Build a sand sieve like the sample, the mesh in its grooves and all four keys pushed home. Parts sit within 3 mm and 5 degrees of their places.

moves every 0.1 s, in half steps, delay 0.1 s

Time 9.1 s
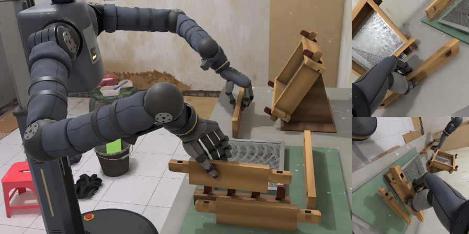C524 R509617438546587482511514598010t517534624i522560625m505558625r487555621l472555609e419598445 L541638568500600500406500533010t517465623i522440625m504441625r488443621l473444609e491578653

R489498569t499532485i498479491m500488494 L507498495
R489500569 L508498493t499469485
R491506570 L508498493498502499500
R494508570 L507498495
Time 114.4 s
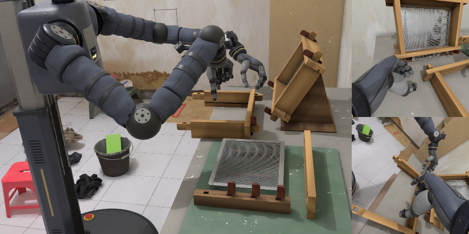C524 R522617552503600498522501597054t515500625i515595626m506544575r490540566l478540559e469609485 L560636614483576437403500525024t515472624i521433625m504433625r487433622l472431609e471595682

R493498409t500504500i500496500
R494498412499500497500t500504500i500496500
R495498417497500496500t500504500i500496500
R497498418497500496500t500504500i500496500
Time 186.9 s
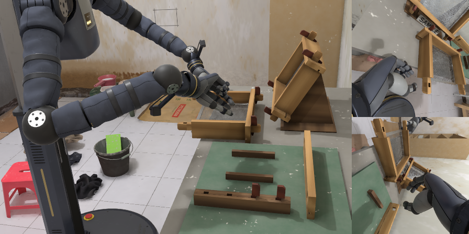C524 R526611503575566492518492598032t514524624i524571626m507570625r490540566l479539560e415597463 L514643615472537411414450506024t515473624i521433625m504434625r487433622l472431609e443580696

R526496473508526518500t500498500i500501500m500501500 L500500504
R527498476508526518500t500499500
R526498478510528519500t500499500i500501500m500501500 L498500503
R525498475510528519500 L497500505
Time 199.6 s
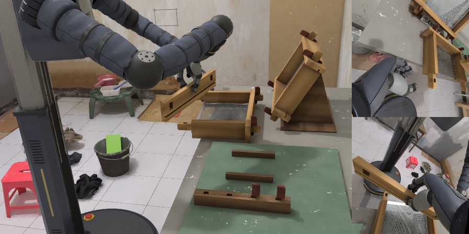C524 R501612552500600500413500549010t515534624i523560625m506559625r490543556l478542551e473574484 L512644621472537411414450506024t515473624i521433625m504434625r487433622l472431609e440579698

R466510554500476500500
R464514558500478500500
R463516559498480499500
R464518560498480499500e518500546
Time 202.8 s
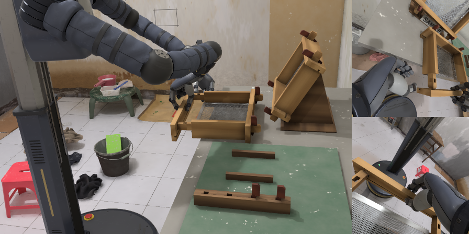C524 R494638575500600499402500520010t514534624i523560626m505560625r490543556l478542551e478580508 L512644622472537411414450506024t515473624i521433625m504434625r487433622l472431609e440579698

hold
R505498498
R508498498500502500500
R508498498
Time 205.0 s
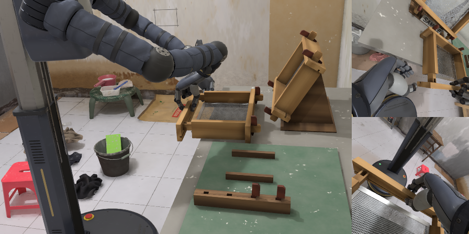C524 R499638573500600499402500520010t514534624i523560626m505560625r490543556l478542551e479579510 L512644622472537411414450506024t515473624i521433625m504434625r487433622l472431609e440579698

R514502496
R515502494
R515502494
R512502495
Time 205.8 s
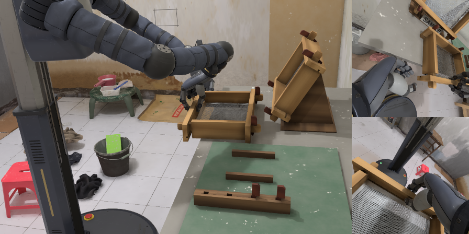C524 R503639572500600499402500520010t514534624i523560626m505560625r490543556l478542551e480577512 L511644622472537411414450506024t515473624i521433625m504434625r487433622l472431609e440579698

hold
R504504497
R506504497497502501500
R508504498t502520493m501486493
R508504498500500500500
R509504496
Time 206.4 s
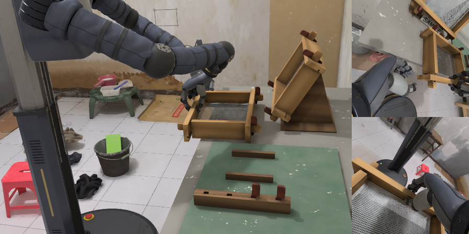C524 R504639572499600498402500521010t514534624i523560626m506560625r490543556l478542551e480577513 L511644622472537411414450506024t515473624i521433625m504434625r487433622l472431609e440579698

hold
hold
hold
R505504496
R505504496500502500500
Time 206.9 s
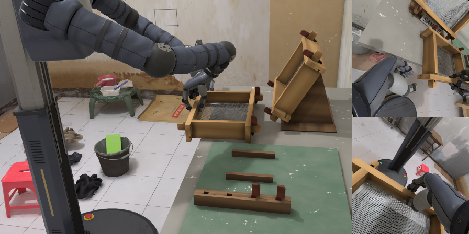C524 R505639572499600499402500521010t515534624i524560625m508560625r490543556l478542551e480577513 L511644622472537411414450506024t515473624i521433625m504434625r487433622l472431609e440579698

R505504496500504500500
R505504496
R506504497498504499500
R506504497
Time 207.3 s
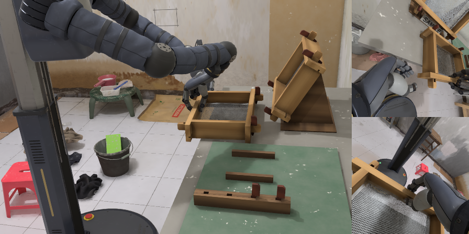C524 R505639572499600499403500523010t515534624i524560625m508560625r490543556l478542551e480577513 L511644622472537411414450506024t515473624i521433625m504434625r487433622l472431609e440579698

hold
hold
R507504495
R510504494
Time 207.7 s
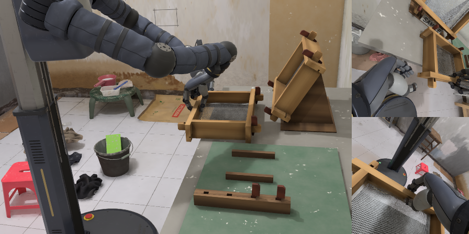C524 R506639572500600498403500524010t515534624i524560625m508560625r490543556l478542551e480577513 L511644622472537411414450506024t515473624i521433625m504434625r487433622l472431609e440579698

R512504495
R512504495
R512504495
R512504495t503520493m497486493
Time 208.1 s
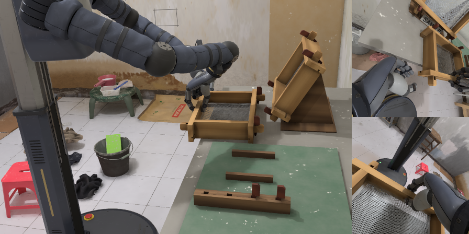C524 R507639571499600498403500524010t515534624i524560625m508560625r490543556l478542551e481576514 L511644622472537411414450506024t515473624i521433625m504434625r487433622l472431609e440579698

R511504497
R509504496
R506504497
hold
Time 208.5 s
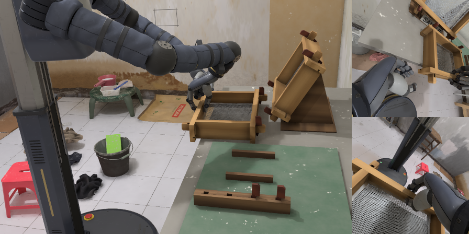C524 R509639571500600498403500523010t514534624i524560625m505560625r490543556l478542551e481576515 L511644622472537411414450506024t515473624i521433625m504434625r487433622l472431609e440579698

hold
Rt503515495i499492498m500489495
Rt501505498i500497499m500496498
Rt500499500i500501500m500501500
Rt500498500i500502500m500502500
R503504499t500497500i499503500m500503500
Rt500496500i500503500m500503500
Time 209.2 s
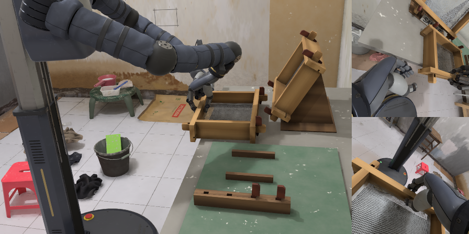C524 R509639570500600498403500524015t514533624i524563626m505563625r490543556l478542551e481576515 L512644622472537411414450506024t515473624i521433625m504434625r487433622l472431609e440579698

Rt500491500i500510499m500509500r500498504l500499504
Rt501492500m500509500l500499503
Ri500505500m501505500r500498507l501498505
Rr500500504l500500503
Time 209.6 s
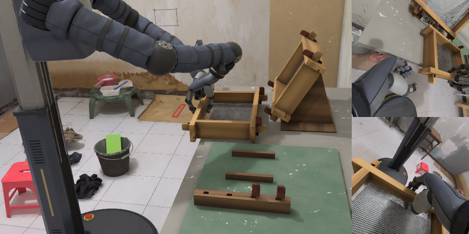C524 R510639570500600498403500524033t515524624i524572625m505572625r490541559l478540554e481576515 L512644622472537411414450506024t515473624i521433625m504434625r487433622l472431609e440579698

Ri500499500r500500504l500500503
Rm500499500l500500503
Rr500500502l500500502
Rr500500502l501500501
Rl501500501
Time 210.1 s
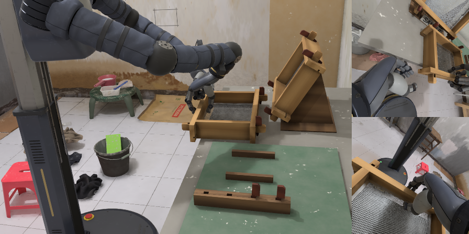C524 R509639570500600498403500524033t515523624i524571625m506571625r490541565l478540559e481576515 L512644622472537411414450506024t515473624i521433625m504434625r487433622l472431609e440579698

R500496500r500499501
R498470499l500499501
R499444497500502500500e510476478
R501438489500510500500
R504446480500520500500
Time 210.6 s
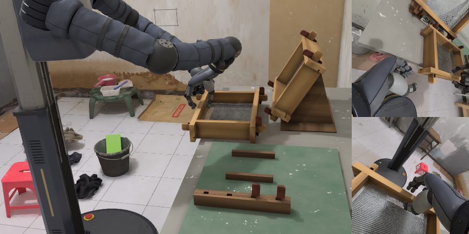C524 R509633570500600498403500524033t515523624i524571625m506571625r490540566l478539560e482573512 L512644622472537411414450506024t515473624i521433625m504434625r487433622l472431609e440579698

R507454472502528501500
R509456466502532501500
R510458462499534502500
R508458465499532502500
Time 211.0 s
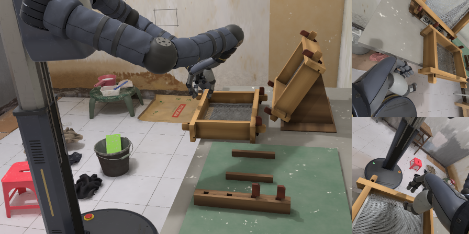C524 R511621564499600499411500545033t515523624i524571625m506571625r490540566l478539560e481570499 L512644622472537411414450506024t515473624i521433625m504434625r487433622l472431609e440579698

R504474477500520500500
hold
hold
hold
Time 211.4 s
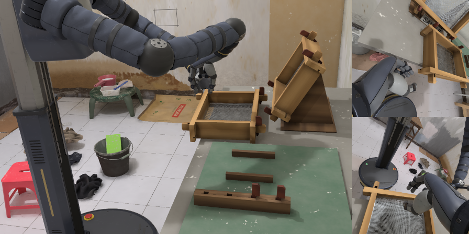C524 R512616560499600499417500556033t515523624i524571625m506571625r490540566l478539560e480570495 L512644621472537411414450506024t515473624i521433625m504434625r487433622l472431609e440579698

hold
hold
Rt500498501i500502501
Rt500491502i499510502m499492496
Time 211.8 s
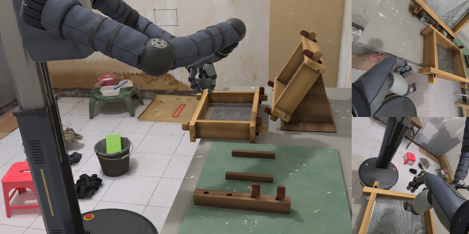C524 R512617560499600499417500556033t515523624i524571625m506571625r490540566l478539560e480570495 L512644622472537411414450506024t515473624i521433625m504434625r487433622l472431609e440579698

Rt500480502i496522502m499476477
Rt500473499i494525499m500475462
Rt500475497i494522496m502485462
Ri495512496m501495477
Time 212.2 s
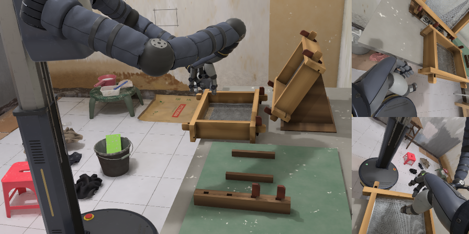C524 R512617560499600499417500556052t515504626i520594628m505548601r490540566l478539560e480570495 L512644622472537411414450506024t515473624i521433625m504434625r487433622l472431609e440579698

Rm500498490
Rm500499494
Rm500500495
hold
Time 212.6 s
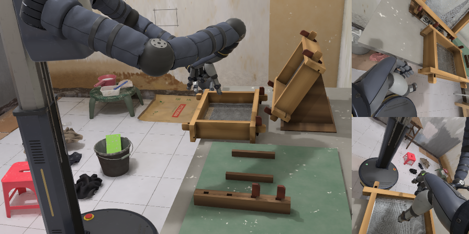C524 R512617560499600499417500556070t515489623i515604624m506543577r490540566l478539560e480570495 L512644622472537411414450506024t515473624i521433625m504434625r487433622l472431609e440579698

hold
hold
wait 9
R502496485500516500500t500505502i500498501
R506492469500530500500t500508502i500497501
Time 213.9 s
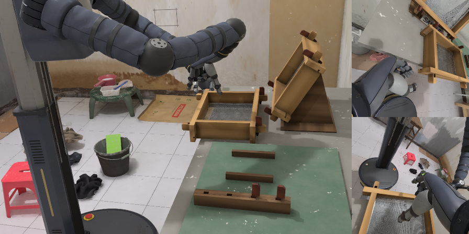C524 R512617560499600499417500557070t515488623i515604624m506543574r490540566l478539560e480570495 L512644622472537411414450506024t515473624i521433625m504434625r487433622l472431609e440579698

R506494460501536498500t500511503i500493502m500500497r500500497l501501498e477498446
R505496462501536498500t500504500i500495500m500501500r499500500l501500500e474496447
R504496463500536500500m500500501r500500501
R506492464500536500500i500497499m500500502
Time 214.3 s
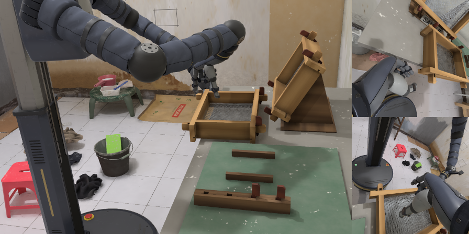C524 R514615550499600499438500579057t515498625i515597625m506544573r490540566l479539559e474569482 L512644621472537411414450506024t515473624i521433625m504434625r487433622l472431609e440579698

R506492464501536498500t500502499
R505492462501536498500t500504501i500494501m500500499r500500499l500500499
R503494461502536501500t500503500i500498500m500501500r500501500l499500500
R504494463502536501500t500503500i500496500m500501500r500500499l500501500
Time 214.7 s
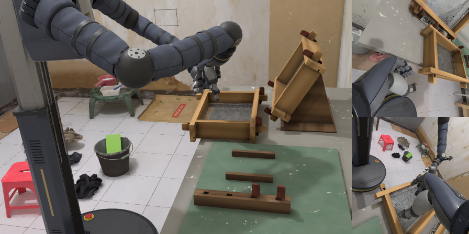C524 R515614543500600499459500591053t515499625i515592626m506543574r490540566l479539559e469569474 L512644622472537411414450506024t515473624i521433625m504434625r487433622l472431609e440579698

R504496463500536500500t500506500i500493500m500500498r500500498l500501498
R505496462500536500500t500503500i500497500m500499500r500500501l501500500
R507494463501536498500t500499500r500500501
R507492463501536498500t500504500i500495500m500499500r499500500l500499500
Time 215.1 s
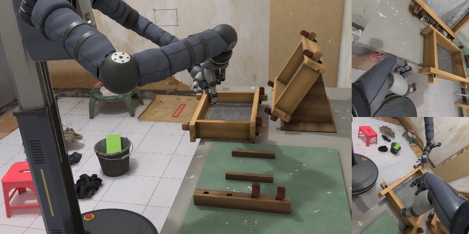C524 R516612534499600500488500599047t515503625i515588625m506543574r490540566l479539559e460569464 L512644622472537411414450506024t515473624i521433625m504434625r487433622l472431609e440579698

R506494464500536500500t500502500i500499500m500500501r500500501l500500501
R508494465500536500500t500503500i500498500e468482466
R507494467500536500500t500502500r500500501e469482469
R505492466501536498500t500503500i500498500
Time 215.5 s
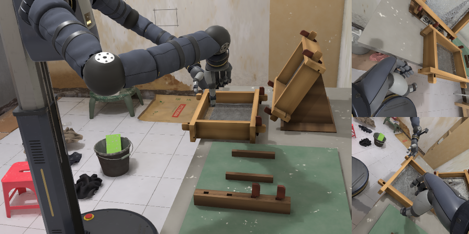C524 R518611527500600500512500599043t515506625i515585625m506543574r490540567l479539560e454567458 L512644621472537411414450506024t515473624i521433625m504434625r487433622l472431609e440579698

R504496463501536498500
R504498459500536500500t500503500i500497500
R507500458500536500500
R507502458500534500500t500503500i500497500
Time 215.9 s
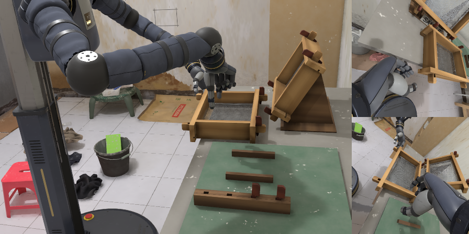C524 R519610519500600501539499592039t515509625i515583625m506543574r490540567l479539560e447564453 L512644622472537411414450506024t515473624i521433625m504434625r487433622l472431609e440579698

R506502460500534500500
R505500462498536499500t500503500i500498500
R503500461498536499500t500503500
R502498460500536500500t500503500i500497500
